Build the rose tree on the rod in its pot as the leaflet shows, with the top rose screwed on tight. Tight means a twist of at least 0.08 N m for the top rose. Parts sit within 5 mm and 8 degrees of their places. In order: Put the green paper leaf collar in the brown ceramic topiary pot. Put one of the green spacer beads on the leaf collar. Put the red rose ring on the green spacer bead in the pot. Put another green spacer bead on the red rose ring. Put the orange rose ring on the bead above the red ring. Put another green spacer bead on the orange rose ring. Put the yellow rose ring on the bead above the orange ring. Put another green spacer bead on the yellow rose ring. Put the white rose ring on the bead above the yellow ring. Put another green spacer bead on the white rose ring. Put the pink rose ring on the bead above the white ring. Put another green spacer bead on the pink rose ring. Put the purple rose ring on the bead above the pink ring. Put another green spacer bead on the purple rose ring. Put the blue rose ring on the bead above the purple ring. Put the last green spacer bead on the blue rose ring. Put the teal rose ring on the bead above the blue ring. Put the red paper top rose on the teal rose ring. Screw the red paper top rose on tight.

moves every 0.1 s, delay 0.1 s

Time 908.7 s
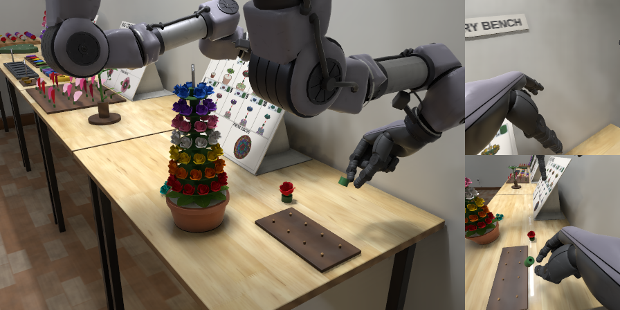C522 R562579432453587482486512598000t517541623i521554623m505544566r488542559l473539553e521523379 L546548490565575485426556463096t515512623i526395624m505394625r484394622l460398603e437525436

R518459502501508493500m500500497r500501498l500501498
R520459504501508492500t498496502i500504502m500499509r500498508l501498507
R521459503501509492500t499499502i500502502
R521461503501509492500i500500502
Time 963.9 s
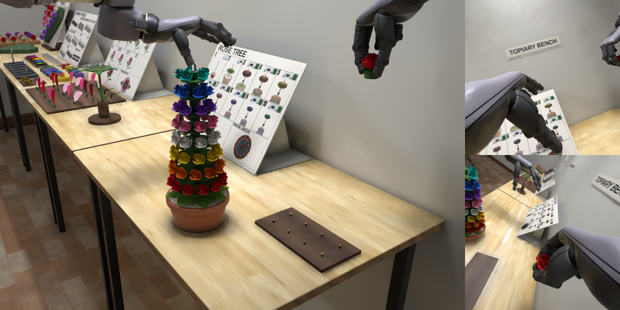C522 R568531441499600499465500594018t515529624i522561626m505562625r488543556l472540551e524481362 L493542498566575494432556453096t515512623i526395624m505394625r484394622l460398603e402491430

R525474483 L511519498500504500500
R515484489 L506512499
hold
hold
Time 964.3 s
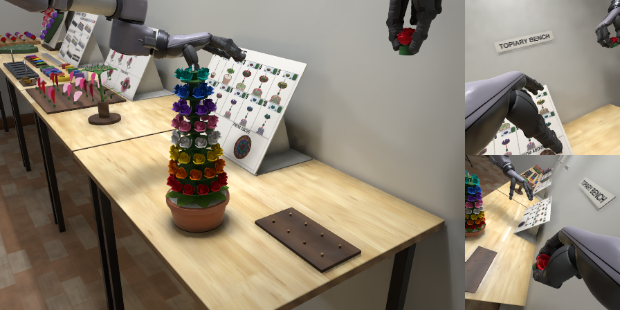C522 R576522436500600499466500594018t515529624i522561626m505562625r488543556l472540551e531477357 L497548497566575491430556456096t515512623i526395624m505394625r484394622l460398603e404491435

hold
B500501500
B499505498
B497512494
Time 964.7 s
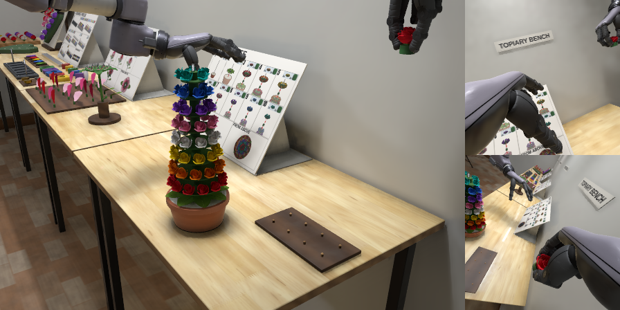C522 R575522436500600499466500594018t515529624i522561626m505562625r488543556l472540551e530477357 L496548497566575491430556456096t515512623i526395624m505394625r484394622l460398603e404491435

L499500501 B494521490
B492529487
B491537484
B490544480
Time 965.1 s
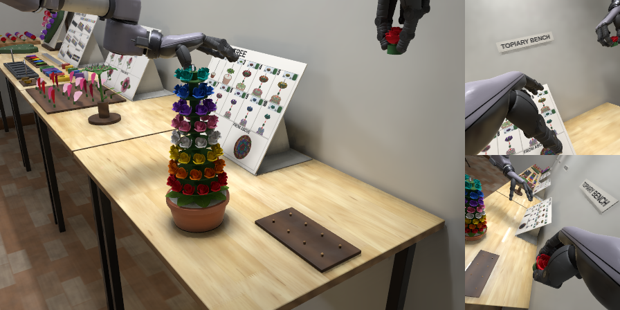C522 R565522435499600499470500595018t515529624i522561626m505562625r488543556l472540551e517477358 L489548499565575488428556459096t515512623i526395624m505394625r484394622l460398603e394491441

B488551477
B486556474
B486561472
B486563472
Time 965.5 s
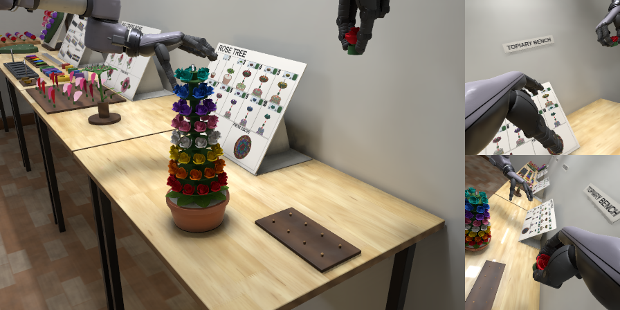C522 R548522434499600500476500597018t515529624i522561626m505562625r488543556l472540551e491477361 L476548503564575484426556464096t515512623i526395624m505394625r484394622l460398603e375491453

Rt500509498 B485565471
B484567469
B484566470
B485564471
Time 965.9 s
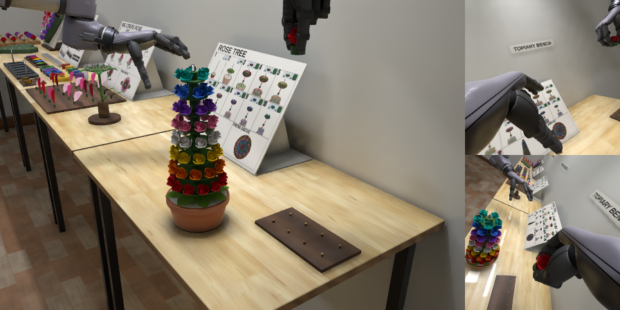C522 R521522435499600500487500599017t514529624i522560626m505562625r488543556l472540551e460477368 L456548512562575477422556472096t515512623i526395624m505394625r484394622l460398603e353491470

B486562472
R501500500 B486559473
B487554475
B488549478
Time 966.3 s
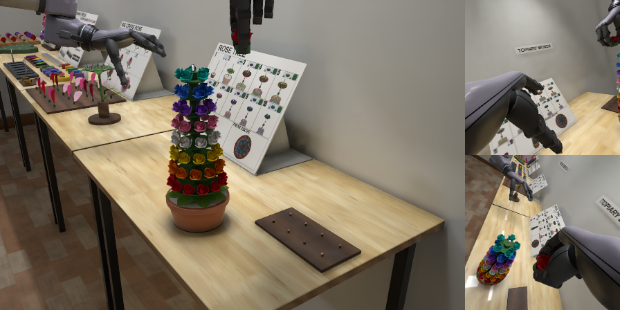C522 R502522438499600500494500600017t514529624i522560626m505562625r488543556l472540551e433477376 L443548519561575473420556478096t515512623i526395624m505394625r484394622l460398603e335491487

B490541481
B492533484
B494526488
B496518492
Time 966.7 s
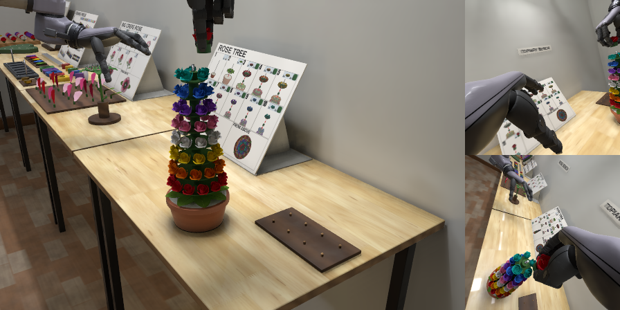C522 R487522441499600500500500600017t514529624i522560626m505562625r488543556l472540551e418477382 L433548526559575469419556482096t515512623i526395624m505394625r484394622l460398603e325491498

B497510496
hold
hold
hold
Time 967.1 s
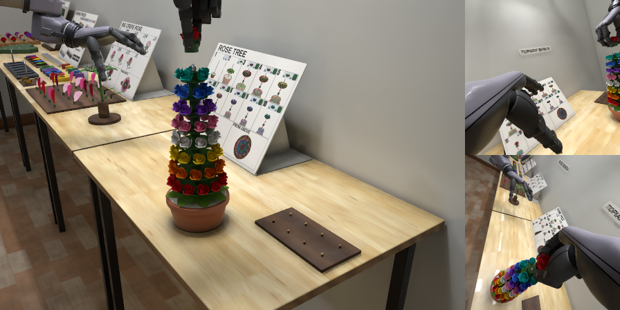C522 R485522441499600500500500600017t514529624i522560626m505562625r488543556l472540551e415477383 L432548526559575469419556483096t515512623i526395624m505394625r484394622l460398603e324491500

L500500500
hold
hold
R500501501500493500500
R500502502500486500500
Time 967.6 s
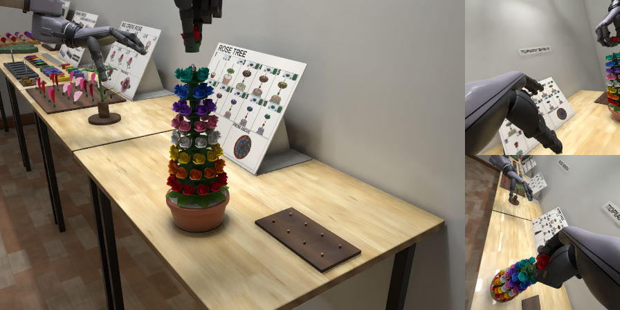C522 R485522441499600499499501600017t514529624i522560626m505562625r488543556l472540551e416476384 L432548526559575469419556483096t515512623i526395624m505394625r484394622l460398603e324491499

R500502502500484500500
R500502501500484500500
R500503501500484500500t502509498
R500503502500484500500
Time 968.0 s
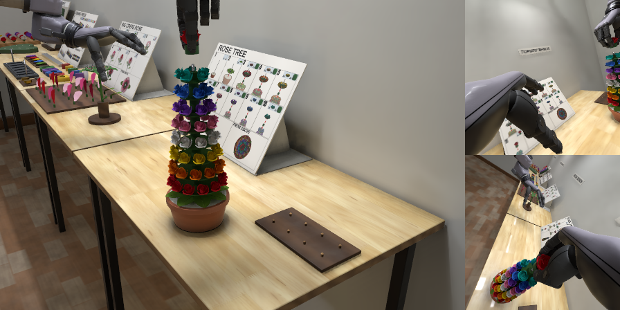C522 R485523442500600500474500597017t514529624i522560626m505562625r488543556l472540551e421476390 L432548526559575469419556483096t515512623i526395624m505394625r484394622l460398603e324491499

R500503502500484501500
R500502502500484501500
R500502501500484500500
R499503501500485500500
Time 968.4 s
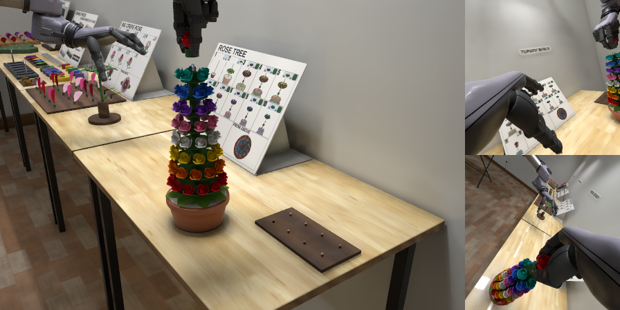C522 R485524443499600500451500587017t515529624i522560626m505562625r488543556l472540551e425474398 L432548526559575469419556483096t515512623i526395624m505394625r484394622l460398603e324491499

R499504501499489500500
R500505502499493500500
R500504501500497500500
R500501500
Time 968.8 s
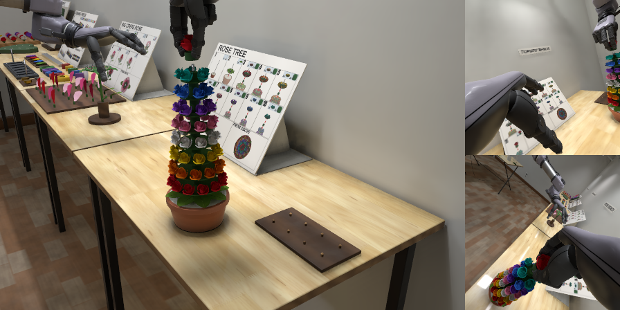C522 R485526444499600500439500579017t515529624i522560626m505562625r488543556l472540551e427473403 L432548526559575469419556483096t515512623i526395624m505394625r484394622l460398603e324491499

hold
hold
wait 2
R500500499
R501500499
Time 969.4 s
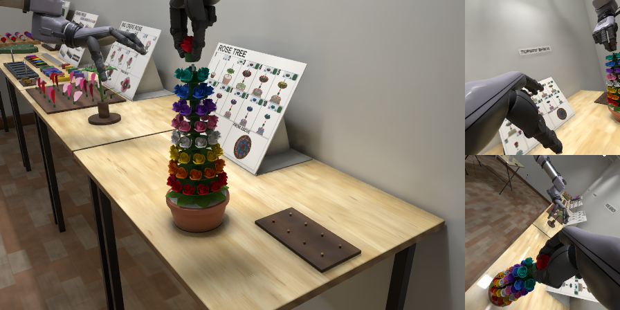C522 R484527443499600500439500579017t515529624i522560626m505562625r488543556l472540551e427473402 L432548526559575469419556483096t515512623i526395624m505394625r484394622l460398603e324491500

hold
hold
hold
R500501500
R500502500
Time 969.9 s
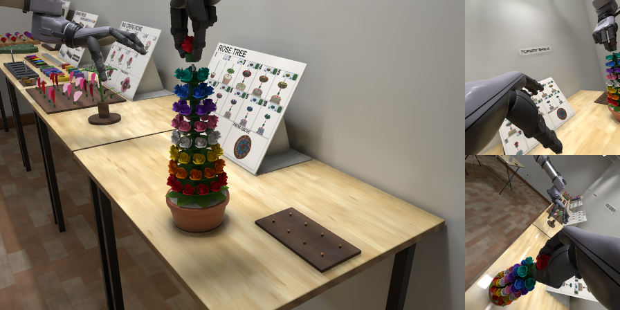C522 R485527443499600500439500579017t515529624i522560626m505562625r488543556l472540551e427473403 L432548526559575469419556483096t515512623i526395624m505394625r484394622l460398603e324491500

R500503500
R500503500
R500503500
R500503500
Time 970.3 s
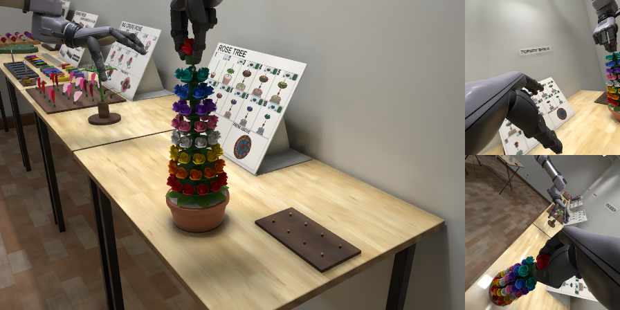C522 R485528443499600500439500579017t515529624i522560626m505562625r488543556l472540551e427473403 L432548526559575469419556483096t515512623i526395624m505394625r484394622l460398603e324491500

hold
hold
hold
R500501500
R500502500
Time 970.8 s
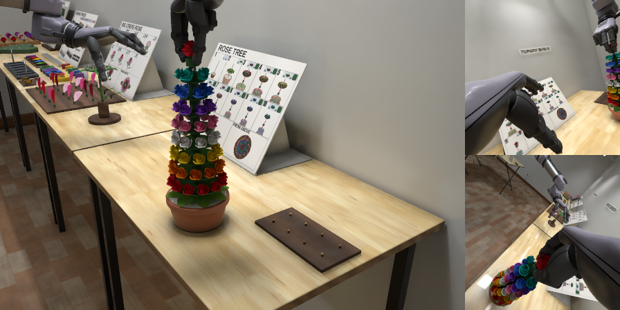C522 R485529443499600500439500579017t515529624i522560626m505562625r488543556l472540551e427473403 L432548526559575469419556483096t515512623i526395624m505394625r484394622l460398603e324491500

R500502500
R500502500
hold
hold
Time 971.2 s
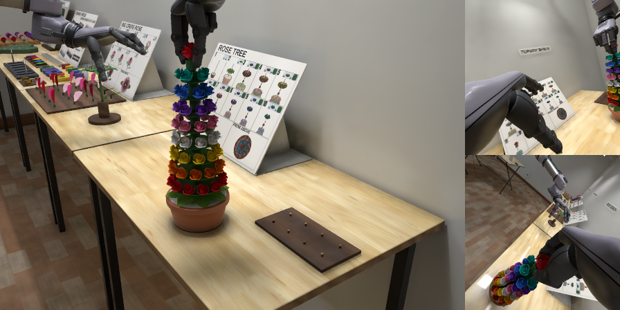C522 R485529443499600500439500579017t515529624i522560626m505562625r488543556l472540551e427473403 L432548526559575469419556483096t515512623i526395624m505394625r484394622l460398603e324491500

hold
R499501499
hold
R500502499
hold
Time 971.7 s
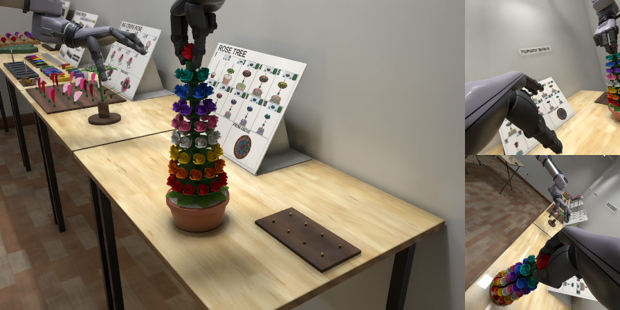C522 R485530443499600500439500579017t515529624i522560626m505562625r488543556l472540551e427473403 L432548526559575469419556483096t515512623i526395624m505394625r484394622l460398603e324491500

hold
R499501500
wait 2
R499501500500507500500
R499500500500515500500
R499500500500518500500
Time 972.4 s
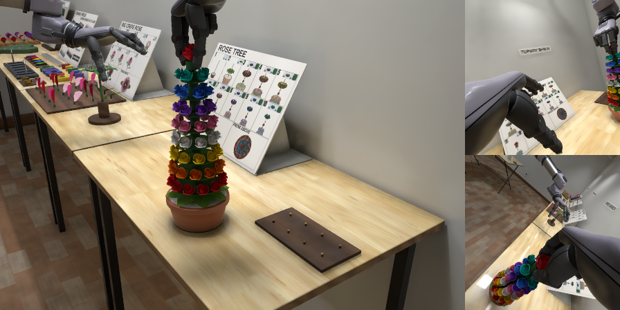C522 R485530443499600500445500583017t515529624i522560626m505561625r488543556l472540551e425474400 L432548526559575469419556483096t515512623i526395624m505394625r484394622l460398603e324491500

R500501500500518500500
R500501501500518500500
R500500501500518500500
R500501500500518499500
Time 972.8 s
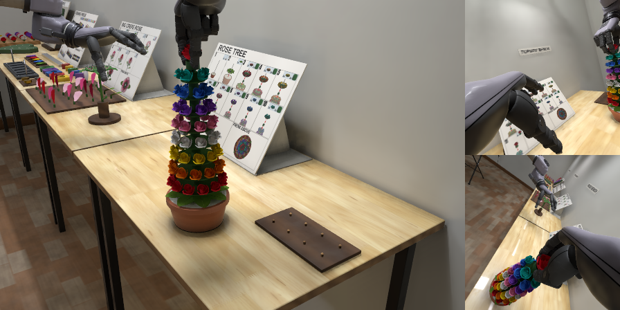C522 R485530443499600500473500596017t515529624i522560626m505562625r488543556l472540551e420477394 L432548526559575469419556483096t515512623i526395624m505394625r484394622l460398603e324491500

R500501500500517499500
R500501501500517500500
R500501501500518500500
R500500501500518500500
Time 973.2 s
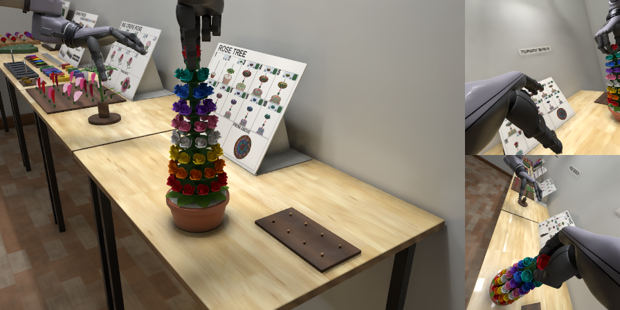C522 R485530443499600500495500600017t515528624i522560626m505561625r488543556l472540551e415479388 L432548526559575469419556483096t515512623i526395624m505394625r484394622l460398603e324491500

R500500500500518499500
R500501500500518499500
R500501501500517500500
R500500501500517500500
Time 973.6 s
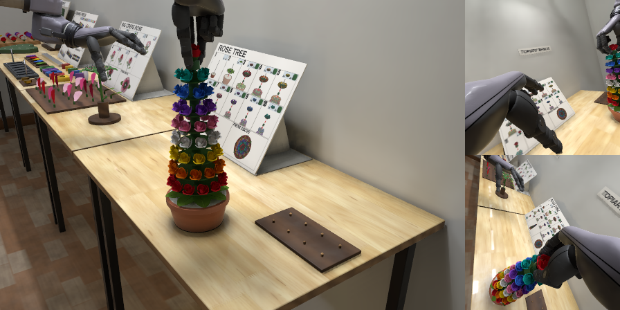C522 R485530444499600500522500597017t515529624i522560626m505562625r488543556l472540551e409481386 L432548526559575469419556483096t515512623i526395624m505394625r484394622l460398603e324491500

R500500501499517500500
R500500501499518500500
R500500500500518499500
R500501500500517499500
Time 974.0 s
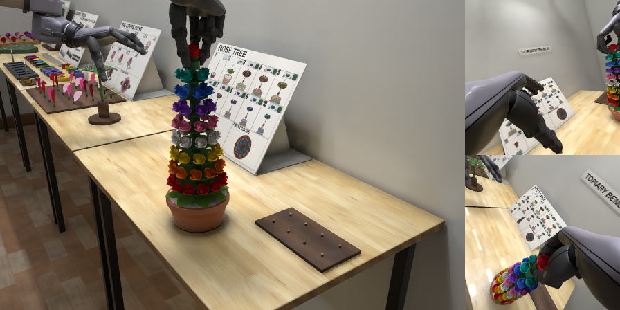C522 R485530444499600500548501588017t515529624i522560626m505562625r488543556l472540551e403483386 L432548526559575469419556483096t515512623i526395624m505394625r484394622l460398603e324491500

R500501501499517500500
R501501501499517500500
R501500500500517500500
R501500500500518500500
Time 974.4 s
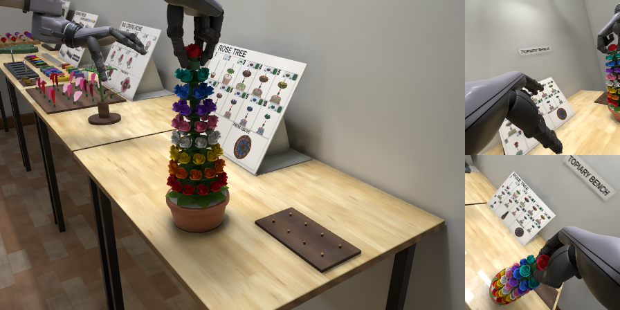C522 R485530444499600500571500570017t515529624i522560626m505562625r488543556l472540551e397486390 L432548526559575469419556483096t515512623i526395624m505394625r484394622l460398603e324491500

R501500501499517500500
R502500501499517500500
R502500500499516500500
R501500500499510500500
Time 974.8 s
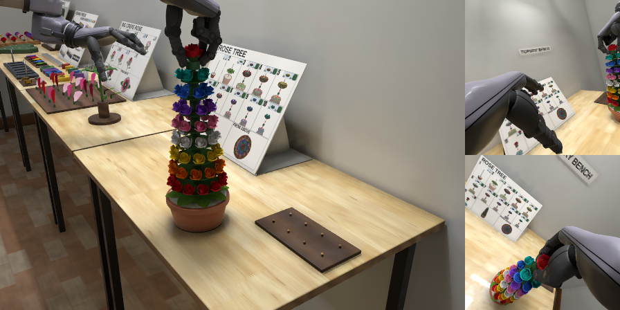C522 R486530444499600500586501552017t515528624i522560626m505561625r488543556l472540551e393488395 L432548526559575469419556483096t515512623i526395624m505394625r484394622l460398603e324491500

hold
hold
hold
R501500500500507500500
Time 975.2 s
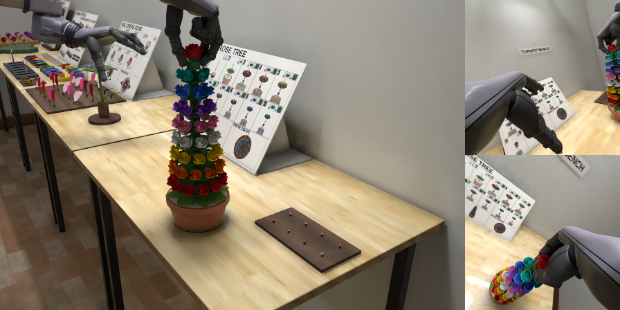C522 R486530444499600500589501546017t515528624i522560626m505561625r488543556l472540551e393489397 L432548526559575469419556483096t515512623i526395624m505394625r484394622l460398603e324491500

R501500500500515500500t500510498i500496499m500496499
R500500500500518500500
R500500500500518500500
R501500500499518500500
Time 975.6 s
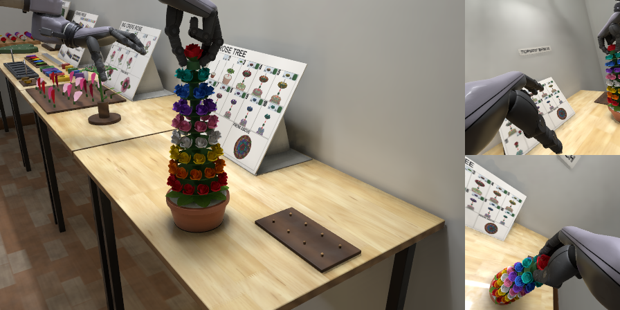C522 R486530444499600500597501523017t515528625i522560626m505561625r488543556l472540551e390490402 L432548526559575469419556483096t515512623i526395624m505394625r484394622l460398603e324491500

R501501500499518500500
R500501500499518500500
R500500499499518500500
R501500499500518500500
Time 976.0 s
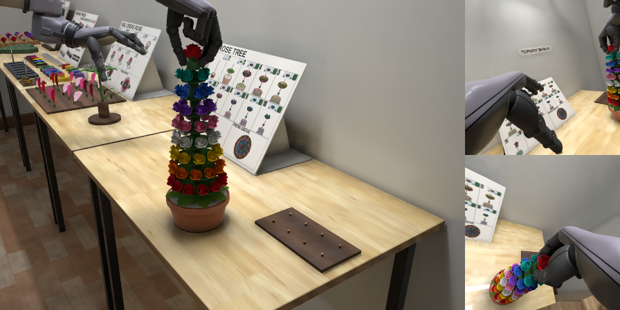C522 R486530444499600500600501495017t515528625i522560626m505561625r488543556l472540551e389490410 L432548526559575469419556483096t515512623i526395624m505394625r484394622l460398603e324491499

R501501499500517500500
R500501499499518500500
R500500500499518500500
R501500500499518500500
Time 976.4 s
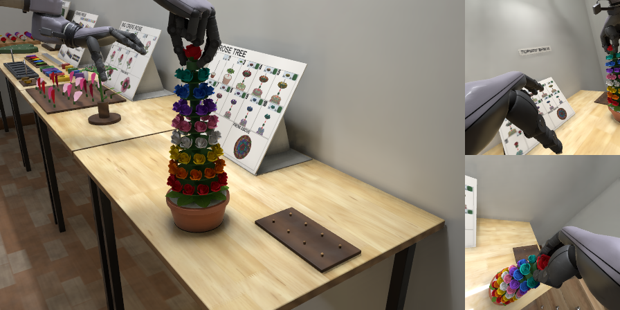C522 R486530444500600500595500468017t515528625i522560626m505561625r488543556l472540551e389490416 L432548526559575469419556483096t515512623i526395624m505394625r484394622l460398603e324491499

R501500499500518500500
R501500499500518500500
R501500499499517501500
R501500499499518501500
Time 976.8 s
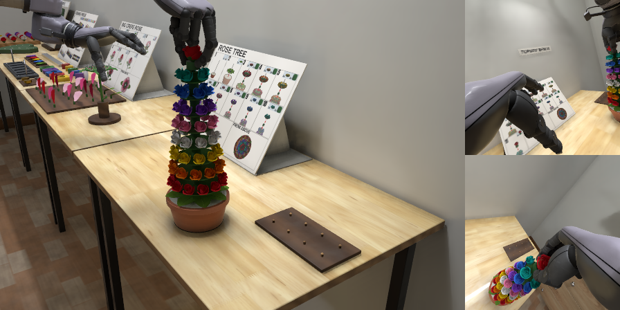C522 R486530443500600500584500446017t514528625i522560626m505561625r488543556l472540551e392489422 L432548526559575469419556483096t515512623i526395624m505394625r484394622l460398603e324491499

R501500499500518500500
R500501499500518500500
R500501499500518500500
R500501499500517500500
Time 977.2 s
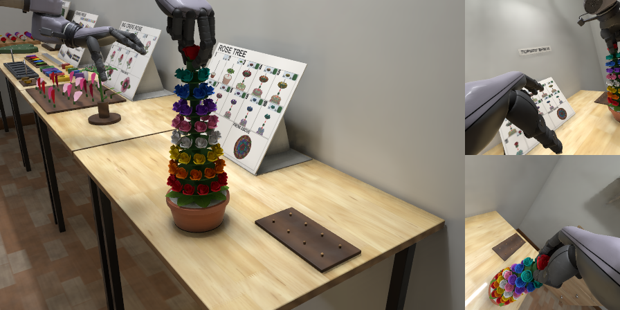C522 R486530443500600500564500423017t514528625i522560626m505561625r488543556l472540551e397487427 L432548526559575469419556483096t515512623i526395624m505394625r484394622l460398603e324491499

R500501499500518500500
R500501499500518501500
R500501499499518501500
R500501499499517500500
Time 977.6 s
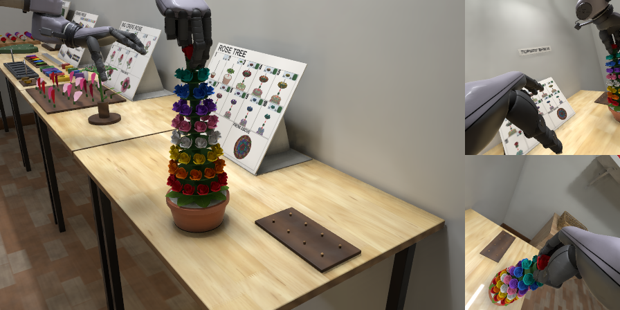C522 R486530443500600500540500408017t514528625i522560626m505561625r488543556l472540551e402484431 L432548526559575469419556483096t515512623i526395624m505394625r484394622l460398603e324491499

R500501499500516500500t502510497m500496498
R500501499500510501500
hold
hold
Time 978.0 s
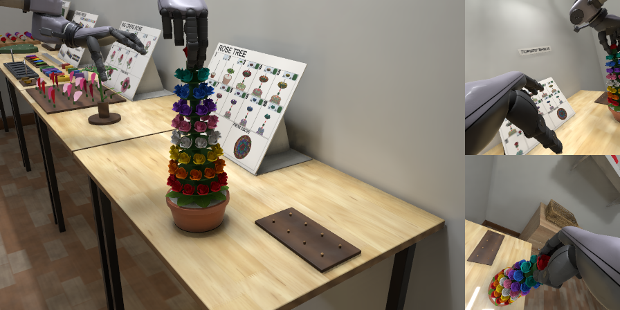C522 R486530443499600499525500403017t515528624i522560626m505561625r488543556l472540551e406482433 L432548526559575469419556483096t515512623i526395624m505394625r484394622l460398603e324491499

Rt501507498i500497499m500497499
Rt500503500i500499500m500499500
Rt499500500i500501500m500501500
Rt500499500
Ri500502500m500502500
Ri500502500
Rt500498500i500504500m500503500
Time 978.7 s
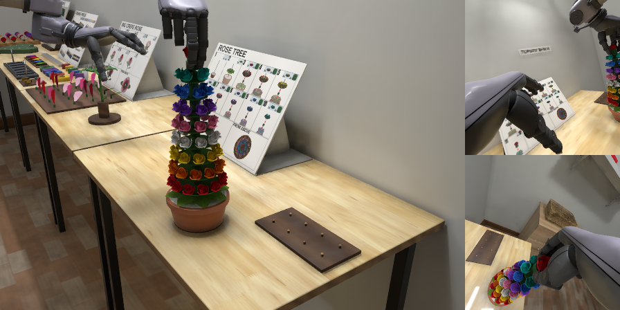C522 R486530443499600499526500403022t515526624i522561625m505563625r488543556l472540551e406482433 L432548526559575469419556483096t515512623i526395624m505394625r484394622l460398603e324491500

Rt500494500i501510500m500507500r500499503l500499502
Rt500490500i501515500m500510500r500497506l501498505
Ri501513500m500510501r500497506l501498506
Rt500496500i501506500m500506500r500498506l500499505
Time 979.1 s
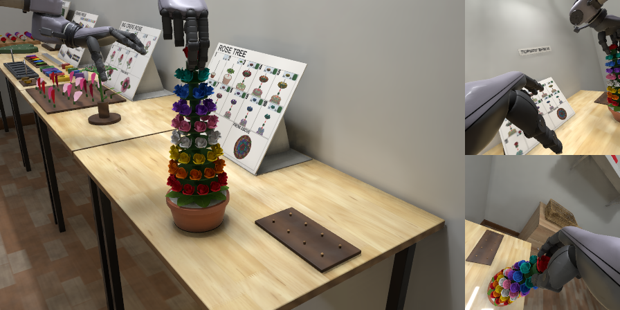C522 R486530442499600499526500403043t515517624i523576625m505574625r489540562l473538556e406482433 L432548526559575469419556483096t515512623i526395624m505394625r484394622l460398603e324491500

Rt501500500i500501500r500500505l500500503
Rt500502500i500499500l500500502
Rr500500502
R500500500500499500500t500501500
